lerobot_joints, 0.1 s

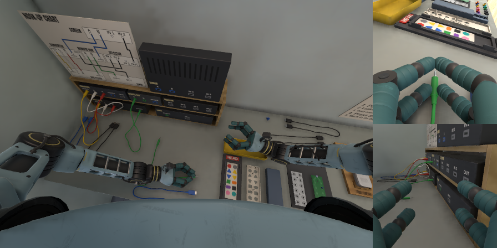R joints 52 55 -121 76 44 72 102, 407 -186 944, 41 91 9, 91 -41 0, 50, tips 19 -33 131, 19 33 131, -19 33 131, -19 -33 131. L joints 49 35 -126 89 -136 -29 -85, 252 -19 836, 2 -94 -33, -98 -8 17, 0, tips 19 6 130, 19 -7 130, -19 -11 132, -19 10 131. Torso joints 836. Base. Head 0 60. Camera 119 -1 1518, 49 0 -87, 0 -100 0
{"right_j1.pos": 51.9, "right_j2.pos": 54.5, "right_j3.pos": -120.9, "right_j4.pos": 75.7, "right_j5.pos": 43.9, "right_j6.pos": 71.7, "right_j7.pos": 101.9, "right_grip.pos": 45, "right_thumb_x.pos": 18.6, "right_thumb_y.pos": -33.2, "right_thumb_z.pos": 131.2, "right_index_x.pos": 18.6, "right_index_y.pos": 32.8, "right_index_z.pos": 130.9, "right_middle_x.pos": -18.6, "right_middle_y.pos": 33.2, "right_middle_z.pos": 130.7, "right_ring_x.pos": -18.6, "right_ring_y.pos": -32.5, "right_ring_z.pos": 131.0, "left_j1.pos": 48.6, "left_j2.pos": 34.5, "left_j3.pos": -125.8, "left_j4.pos": 89.0, "left_j5.pos": -136.3, "left_j6.pos": -29.5, "left_j7.pos": -85.1, "left_grip.pos": 0, "left_thumb_x.pos": 18.5, "left_thumb_y.pos": 6.2, "left_thumb_z.pos": 130.3, "left_index_x.pos": 18.6, "left_index_y.pos": -6.6, "left_index_z.pos": 130.2, "left_middle_x.pos": -18.6, "left_middle_y.pos": -10.9, "left_middle_z.pos": 131.8, "left_ring_x.pos": -18.6, "left_ring_y.pos": 10.1, "left_ring_z.pos": 131.3, "t1.pos": 835.5, "forward.pos": 0.0, "left.pos": 0.0, "turn_left.pos": 0.0, "pan.pos": 0.1, "tilt.pos": 60.3}

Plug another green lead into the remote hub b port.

{"right_j1.pos": 51.9, "right_j2.pos": 54.6, "right_j3.pos": -120.9, "right_j4.pos": 75.7, "right_j5.pos": 43.9, "right_j6.pos": 71.7, "right_j7.pos": 101.8, "right_grip.pos": 45, "right_thumb_x.pos": 18.6, "right_thumb_y.pos": -32.6, "right_thumb_z.pos": 131.6, "right_index_x.pos": 18.6, "right_index_y.pos": 33.1, "right_index_z.pos": 130.9, "right_middle_x.pos": -18.6, "right_middle_y.pos": 33.9, "right_middle_z.pos": 130.9, "right_ring_x.pos": -18.6, "right_ring_y.pos": -32.9, "right_ring_z.pos": 131.0, "left_j1.pos": 51.1, "left_j2.pos": 32.1, "left_j3.pos": -130.9, "left_j4.pos": 90.8, "left_j5.pos": -138.7, "left_j6.pos": -29.8, "left_j7.pos": -80.4, "left_grip.pos": 0, "left_thumb_x.pos": 18.5, "left_thumb_y.pos": 4.1, "left_thumb_z.pos": 129.3, "left_index_x.pos": 18.6, "left_index_y.pos": -2.3, "left_index_z.pos": 128.3, "left_middle_x.pos": -18.6, "left_middle_y.pos": -1.9, "left_middle_z.pos": 127.7, "left_ring_x.pos": -18.6, "left_ring_y.pos": 1.7, "left_ring_z.pos": 128.0, "t1.pos": 835.5, "forward.pos": 0.1, "left.pos": 0.0, "turn_left.pos": 0.0, "pan.pos": 0.0, "tilt.pos": 60.3}
